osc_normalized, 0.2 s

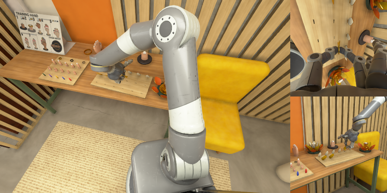R 642 186 120, 45 -30 -84, 73 -41 54, 0, tips 0 -12 175, 30 107 170, 0 8 177, -30 109 169. Base. Head -10 56. Camera 10 144 772, 55 -10 -83, -17 -98 0

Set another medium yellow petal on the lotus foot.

[-0.186, -0.276, 0.070, -0.015, 0.031, -0.114, 1.00, 0.000, 0.000, 0.000, 0.000, -0.031, 0.016, 0.000, 0.000, 0.000, 0.000, -0.019, 0.007, 0.000, 0.000, 0.000, 0.000, 0.000]
